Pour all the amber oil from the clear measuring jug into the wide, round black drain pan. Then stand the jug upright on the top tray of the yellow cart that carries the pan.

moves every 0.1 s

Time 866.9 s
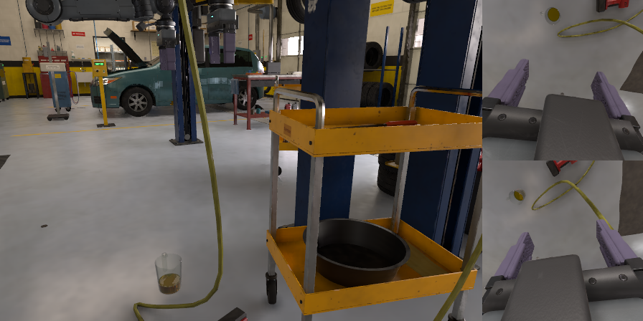C516 R487498484500600500543500410094e416451428 L433503554500600500543500410094e349456523

hold
B500500502
B501500507
B502501515
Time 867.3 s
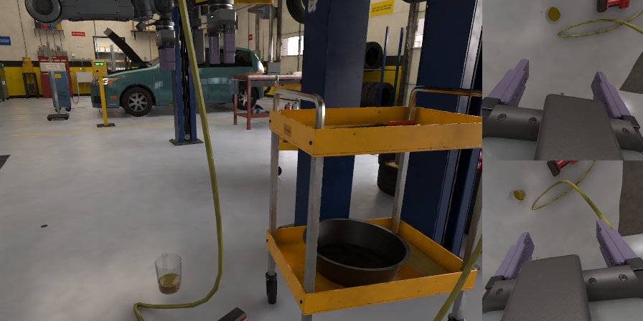C516 R486498486500600500544500410094e416451429 L432503556500600500544500410094e348456523

B503502523
B504502530
B506502536
B506502543
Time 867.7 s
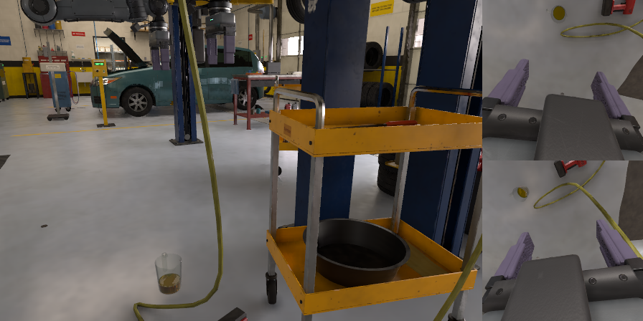C516 R485498501500600500553500415094e420451436 L424503565500600500553500415094e344456524

B507503549
B508504555
B508504560
B509504565
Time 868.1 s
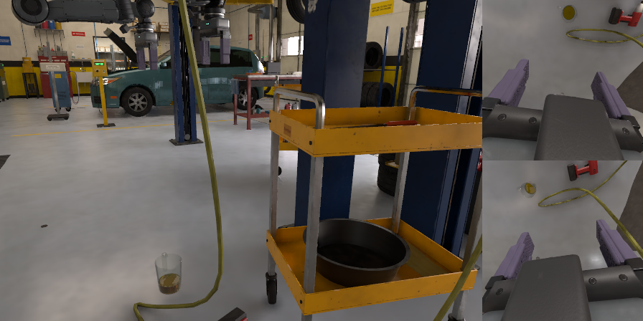C516 R479498523500600500565500424094e425450450 L409503576500600500565500424094e336456524

B510504569
B510505573
B510505576
B511505579
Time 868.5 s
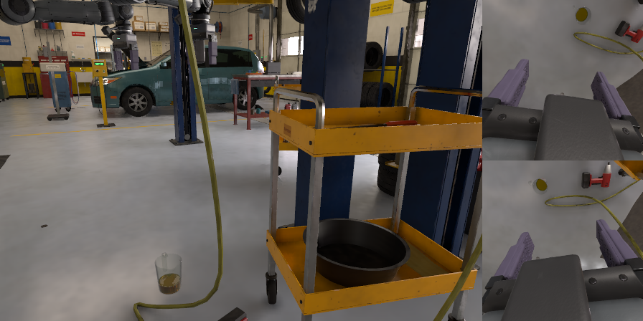C516 R462498556500600500582500443094e429450470 L381503591500600500582500443094e325456522

B511506581
B511506581
B511505581
B511505581
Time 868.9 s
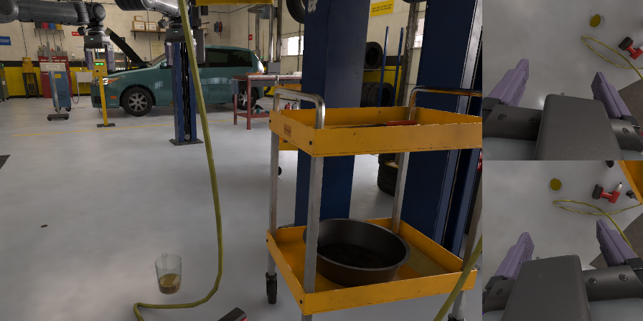C516 R438498584500600500594500466094e427450492 L350503597500600500594500466094e313456516

B511505581
B511505579
B511505577
B511505574
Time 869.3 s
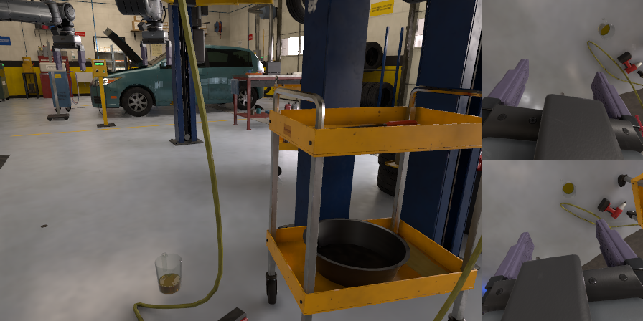C516 R408498605500600500599500489094e420450513 L321503596500600500599500489094e304456509

B510505570
B509505566
B508504562
B508503557
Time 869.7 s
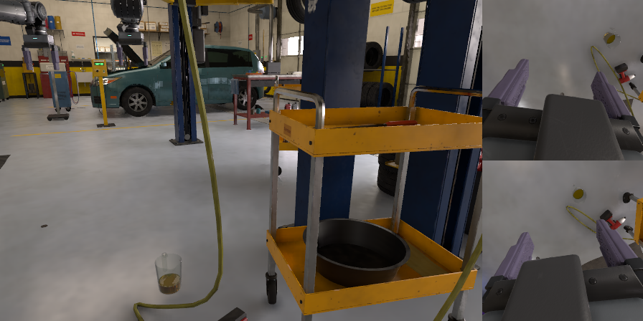C516 R380498616500600500600500510094e410450529 L296503590500600500600500509094e297456501

B507503550
B506503544
B505502538
B505502531
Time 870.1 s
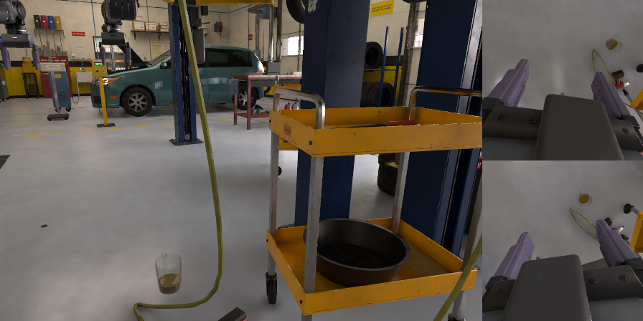C516 R363498620500600500598500521094e402450538 L283503584500600500598500521094e294456495

B504502524
B502501517
B501500510
hold
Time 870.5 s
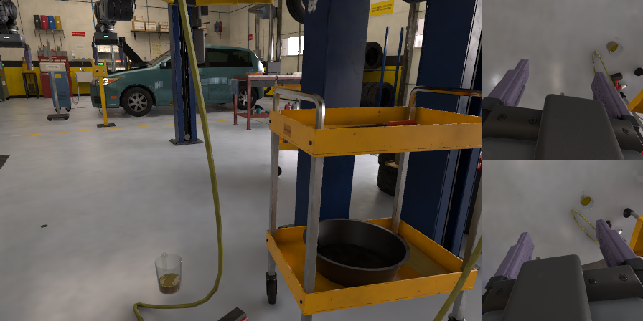C516 R355498621500600500596500527094e398450542 L277503581500600500596500527094e293456492

hold
hold
hold
hold
R500503500e500503500 L500503500e500503500
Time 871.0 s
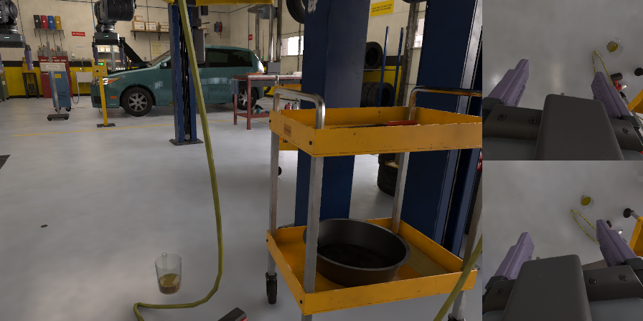C516 R355498621500600500596500527094e398451542 L277503581500600500596500527094e293456492

R500507500e500507500 L500507500e500507500
R500511500e500512500 L500511500e500512500
R500515500e500515500 L500515500e500516500
R500518500e500519500 L500518500e500519500
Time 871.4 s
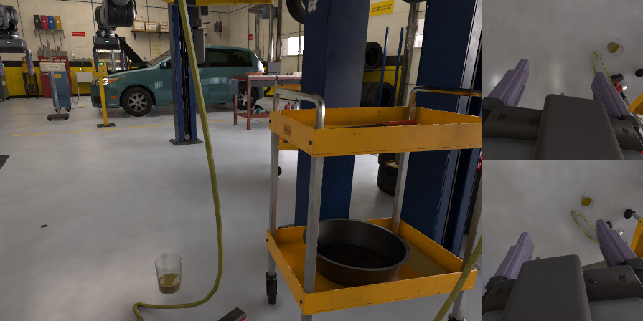C516 R355504621500600500596500527094e398455542 L277509581500600500596500527094e293461492

R500522500e500520500 L500522500e500520500
R500525500e500520500 L500525500e500520499
R500524500e500520500 L500524500e500520499
R500522500e500520500 L500522500e500520499
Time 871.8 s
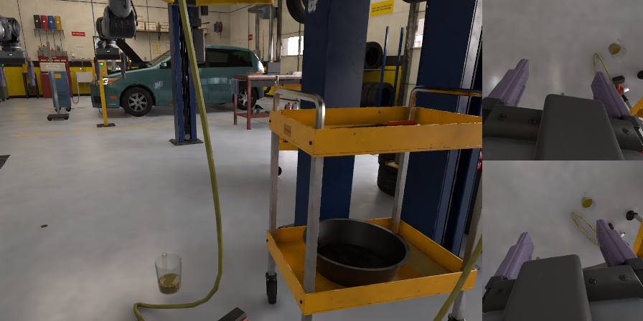C516 R355515621500600500596500527094e398464542 L277520581500600500596500527094e293470492

R500520500e500520500 L500520500e500520500
R500520500e500520500 L500520500e500520500
R500519500e500520500 L500519500e500520500
R500519500e500520500 L500519500e500520500
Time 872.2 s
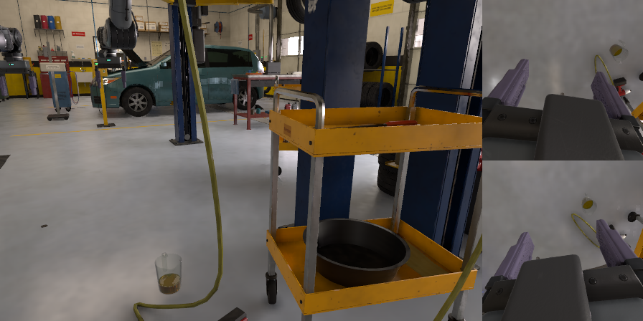C516 R355524621500600500596500527094e398473542 L277529581500600500596500527094e293479492

R500520500e500520500 L500521500e500520500
R500520500e500520500 L500520500e500520500
R500519500e500520500 L500519500e500520500
R500520500e500520500 L500520500e500520500
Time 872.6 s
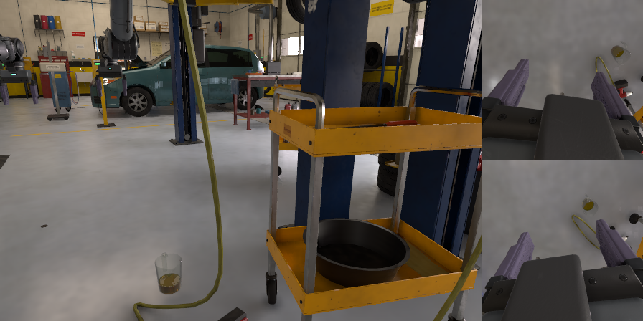C516 R355533621500600500596500527094e398482542 L277538581500600500596500527094e293488492

R500520500e500520500 L500520500e500520500
R501519500e500520500 L500519500e500520500
R500519500e500520500 L500518500e500520500
R500521500e500520500 L500520500e500520500
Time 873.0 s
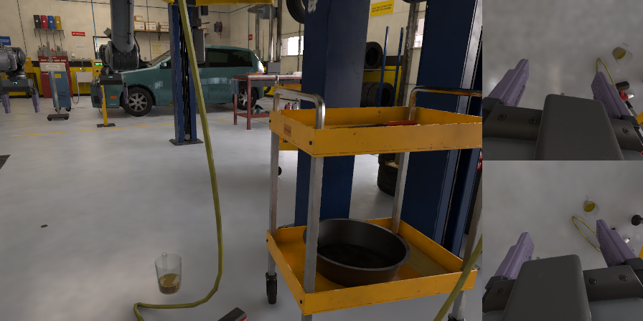C516 R355542621500600500596500527094e398491542 L277546581500600500596500527094e293497492

R500520500e500520500 L500520500e500520500
R500520500e500520500 L500521500e500520500
R500519500e500520500 L500519500e500520500
R500519500e500520500 L500519500e500520500
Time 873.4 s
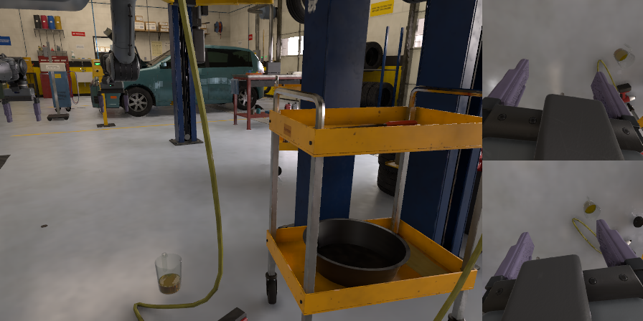C516 R355550621500600500596500527094e398500542 L277555581500600500596500527094e293505492

R500520500e500520500 L500520500e500520500
R500520500e500520500 L500520500e500520500
R500520500e500520500 L500520500e500520500
R500520500e500520500 L500520500e500520500
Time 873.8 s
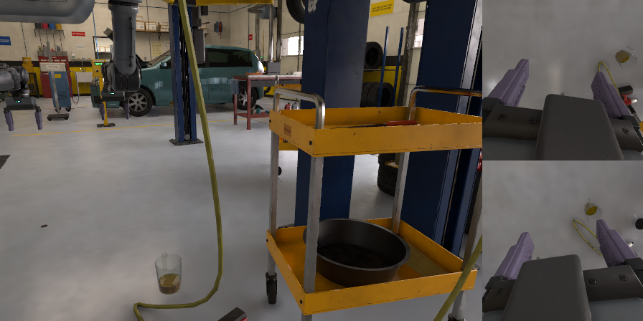C516 R355558621500600500596500527094e398509542 L277563581500600500596500527094e293514492

R500520500e500520500 L500520500e500520500
R500519500e500520500 L500519500e500520500
R500520500e500520500 L500520500e500520500
R500520500e500520500 L500520500e500520500
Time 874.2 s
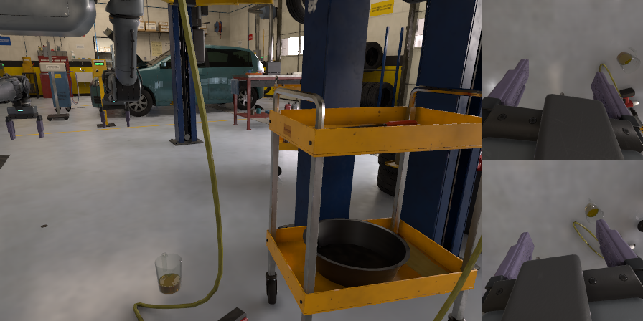C516 R355567621500600500596500527094e398518542 L277572581500600500596500527094e293523492

R500517500e500520500 L500517500e500520500
R500512500e500519500 L500512500e500519500
R500508500e500512500 L500508500e500512500
R500504500e500505500 L500504500e500505500
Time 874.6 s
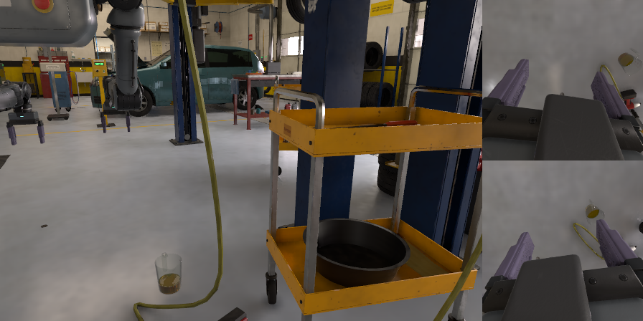C516 R355573621500600500596500527094e398526542 L277578581500600500596500527094e293531492

hold
hold
hold
R500502500 L500502500
R500505500e500504500 L500505500e500504500
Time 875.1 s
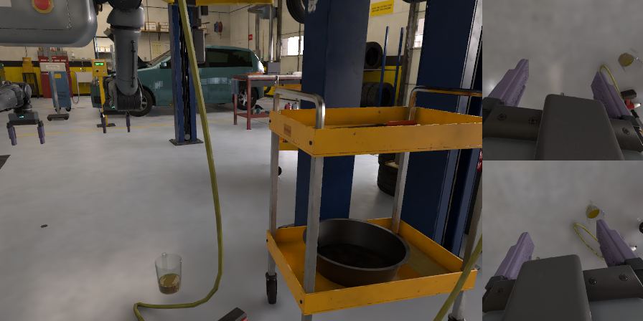C516 R355573621500600500596500527094e398526542 L277578581500600500596500527094e293531492

R500509500e500509500 L500509500e500509500
R500512500e500513500 L500512500e500513500
R500516500e500516500 L500516500e500516500
R500520500e500519500 L500520500e501519500
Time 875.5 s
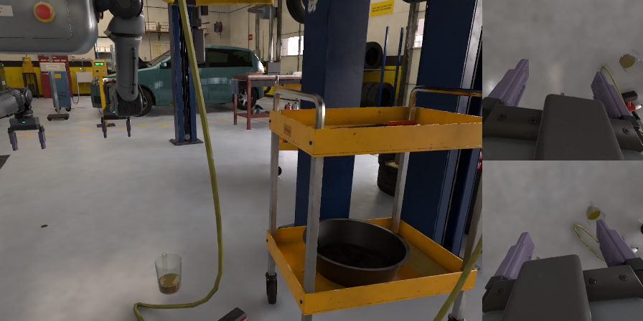C516 R355580621500600500596500527094e398531542 L277585581500600500596500527094e293536492

R500523500e500520500 L500523500e501520500
R500524500e500520500 L501525500e500520499
R500523500e500520500 L500523500e500520499
R500521500e500520500 L500520500e500520499
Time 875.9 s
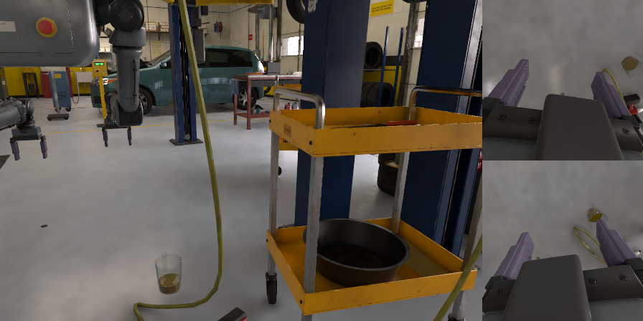C516 R355590621500600500596500527094e398540542 L277595581500600500596500527094e293545492

R500520500e500520500 L500519500e500520500
R500520500e500520500 L500520500e500520500
R500520500e500520500 L500521500e500520500
R500519500e500520500 L500520500e500520500
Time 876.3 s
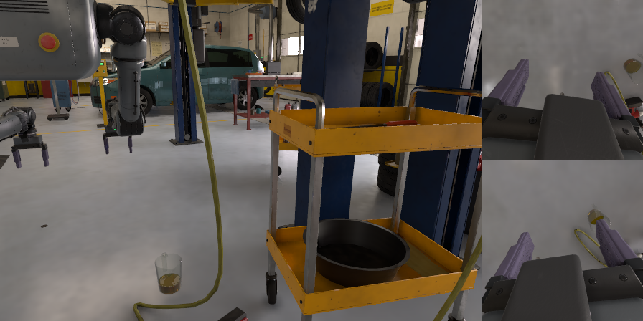C516 R355599621500600500596500527094e398549542 L277604581500600500596500527094e293554492

R500520500e500520500 L500520500e500520500
R500520500e500520500 L500519500e500520500
R500521500e500520500 L500521500e500520500
R500520500e500520500 L500521500e500520500
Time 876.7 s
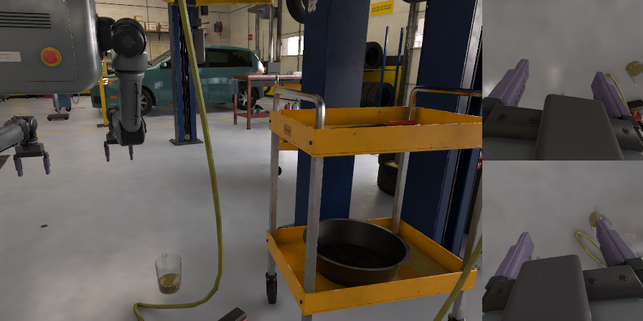C516 R355609621500600500596500527094e398558542 L277613581500600500596500527094e293563492

R500519499e500520500 L500519500e500520500
R500518500e500520500 L500518500e500520500
R500521500e500520500 L500520500e500520500
R500520500e500520500 L500520500e500520500
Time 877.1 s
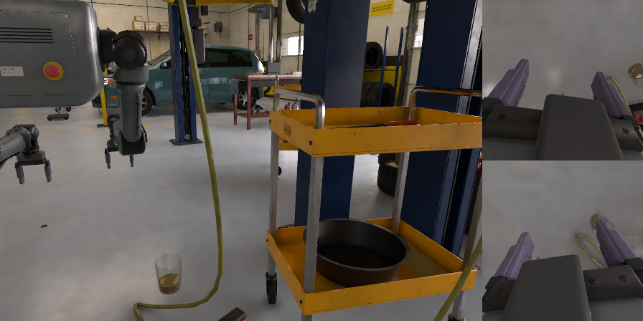C516 R355617621500600500596500527094e398567542 L277622581500600500596500527094e293572492

R500521500e500520500 L500521500e500520500
R500520500e500520500 L500520500e500520500
R500520500e500520500 L500520500e500520500
R500520500e500520500 L500520500e500520500
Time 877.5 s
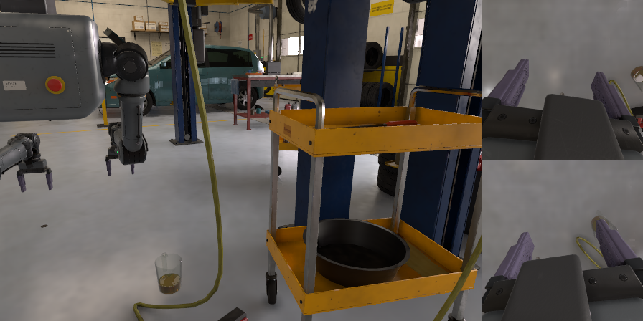C516 R355626621500600500596500527094e398576542 L277631581500600500596500527094e293581492

R500520500e500520500 L500520500e500520500
R500519500e500520500 L500519500e500520500
R500520500e500520500 L500520500e500520500
R500520500e500520500 L500520500e500520500
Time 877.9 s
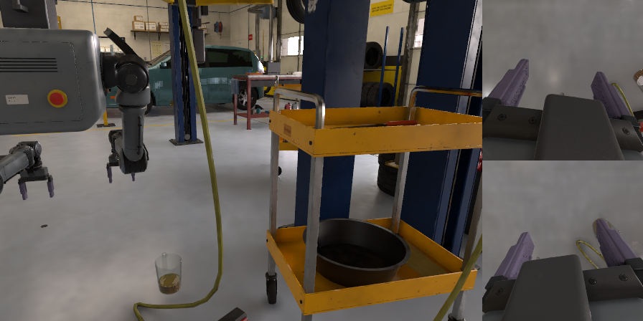C516 R355635621500600500596500527094e398585542 L277640581500600500596500527094e293590492

R500519500e500520500 L500519500e500520500
R500520500e500520500 L500520500e500520500
R500520500e500520500 L500520500e500520500
R500518500e500520500 L500518500e500520500
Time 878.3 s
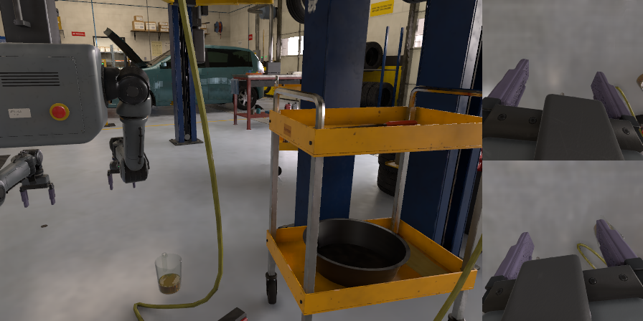C516 R355644621500600500596500527094e398594542 L277649581500600500596500527094e293599492

R500515500e500520500 L500515500e500520500
R500512500e500517500 L500512500e500517500
R500508500e500510500 L500508500e500511500
hold
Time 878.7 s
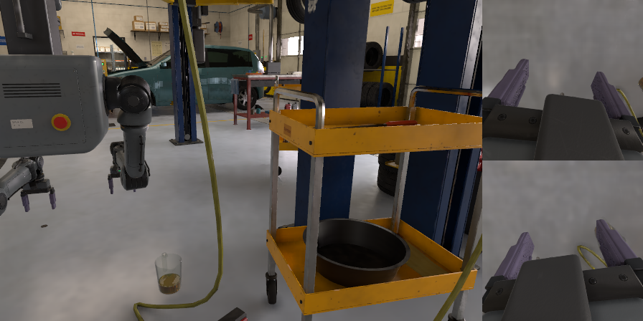C516 R355648621500600500596500527094e398601542 L277653581500600500596500527094e293606492

hold
R505503497
R512507492501499500500
R522512484502499500500
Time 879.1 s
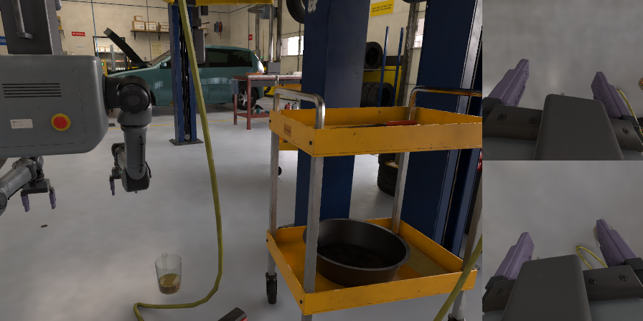C516 R359650619500600501596500528094e400602539 L277653581500600500596500527094e293606492

R530516478502499501500
R535518475502498501500
R536519475503498501500
R535520476503498501500
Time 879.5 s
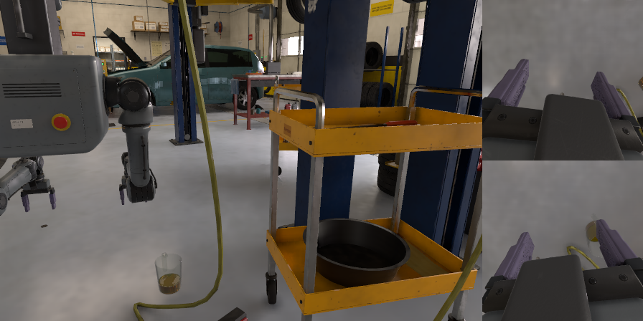C516 R374658608498600505595500530094e409606524 L277653581500600500596500527094e293606492

R535520476503497501500
R535521476504497501500
R535522476504498501500
R534523477504498501500
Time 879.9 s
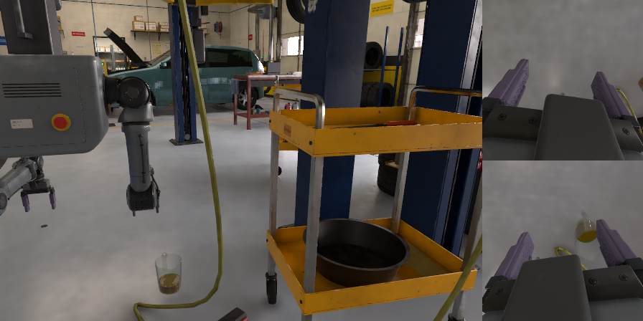C516 R390667597496599511594500534094e415607506 L277653581500600500596500527094e293606492

R534524478504497501500
R533526479504497501500
R532528480505497502500
R529530482506496503500
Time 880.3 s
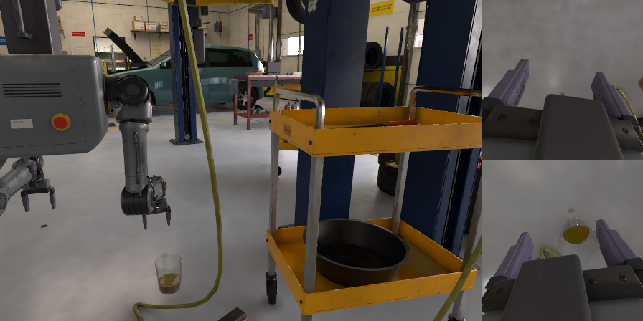C516 R404679588493598517592500539094e416604493 L277653581500600500596500527094e293606492

R527533484506495503500
R520533490506496502500
R513531496506496502500
R506523501505496502500
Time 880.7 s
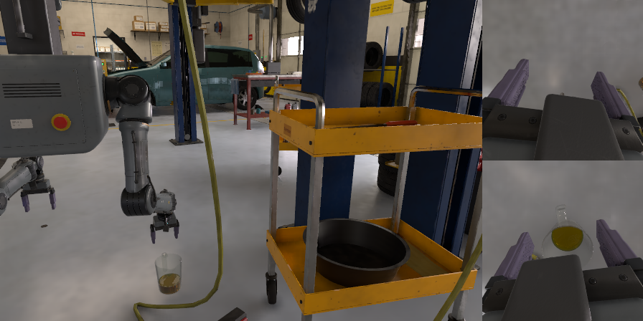C516 R412693584487596525589500545094e418603489 L277653581500600500596500527094e293606492

R501514503504498502500
R499506503
hold
hold
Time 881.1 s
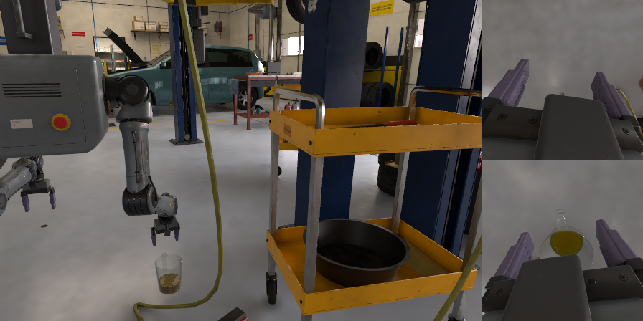C516 R412696585486595528589500546094e419603490 L277653581500600500596500527094e293606492

hold
R501506498500500500491
R500513497500500500485
R498522498500501500500
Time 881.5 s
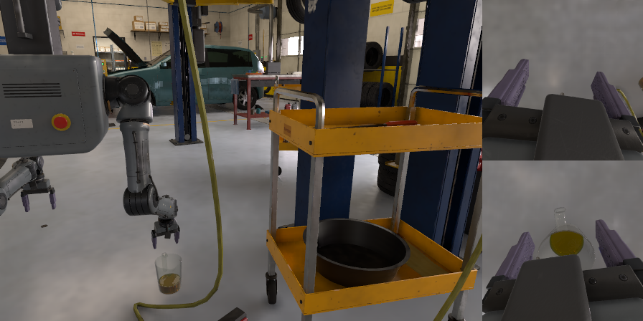C516 R412700584486595528589500546084e420603490 L277653581500600500596500527094e293606492

R497530501500502500481
R496535505
R495536509500500500494
R495536511
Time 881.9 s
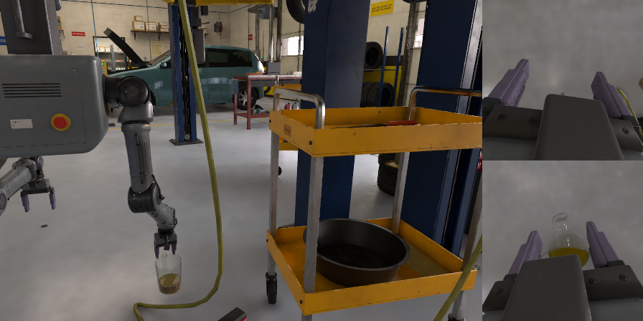C516 R410714586486595528590500544067e420606500 L277653581500600500596500527094e293606492

R495534510500500500494
R497528508
R497522506500500500494
R497516503
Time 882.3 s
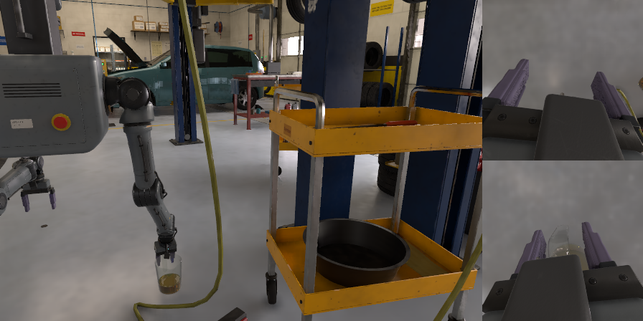C516 R408727590486595528590500545055e418607515 L277653581500600500596500527094e293606492

R499509502
R500504501
hold
hold
R500500500500500500460
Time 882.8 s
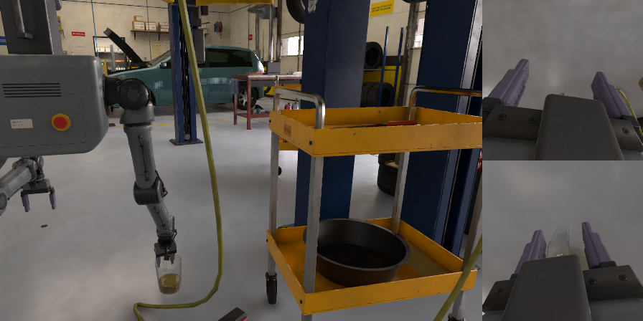C516 R408729591486595528590500545055e418607519 L277653581500600500596500527094e293606492

R500500500500500500460
R500500500500500500460
hold
R500500499500500500460
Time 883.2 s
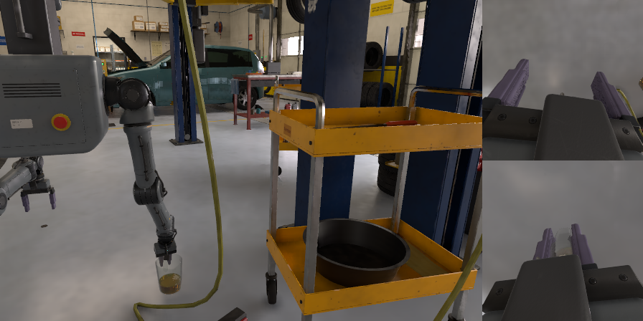C516 R408729591486595527590500544027e418607519 L277653581500600500596500527094e293606492

hold
hold
R501500500
hold
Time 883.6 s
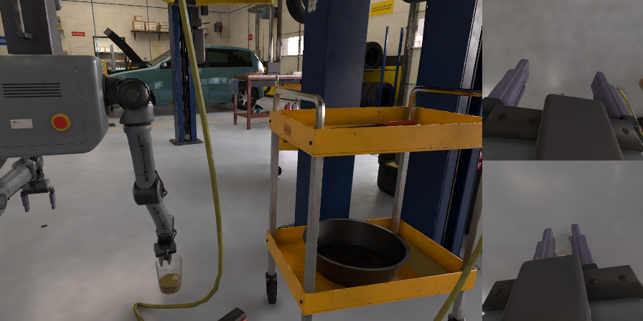C516 R408729591486595528590500544027e418607518 L277653581500600500596500527094e293606492

hold
hold
hold
hold
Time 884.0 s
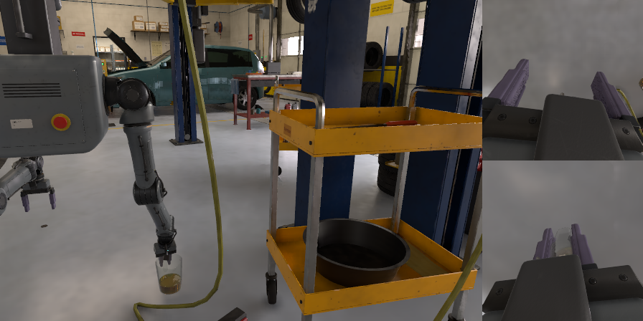C516 R408729591486595528590500544027e418607518 L277653581500600500596500527094e293606492

hold
R502501500
hold
hold
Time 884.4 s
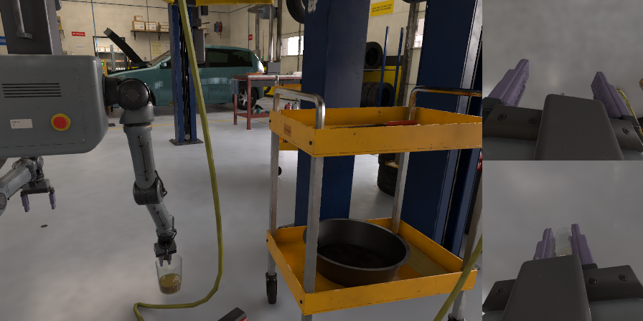C516 R408729591486595527590500544027e418607519 L277653581500600500596500527094e293606492

R502498500
R502493500
R501486500500500500500
R501479499499502500500
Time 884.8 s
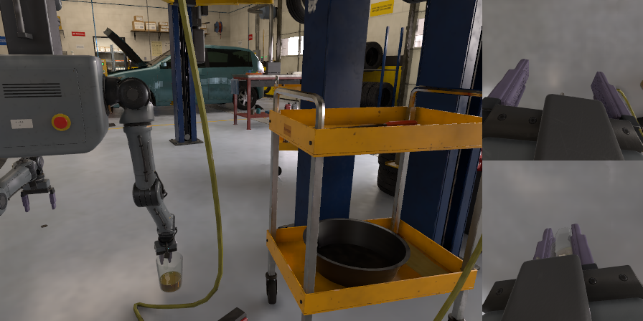C516 R409725591486595528590500544027e419607515 L277653581500600500596500527094e293606492

R502470499499504500500
R503464500500505500500
R506460499500509499500e492497468
R510457499499513499500e487496469
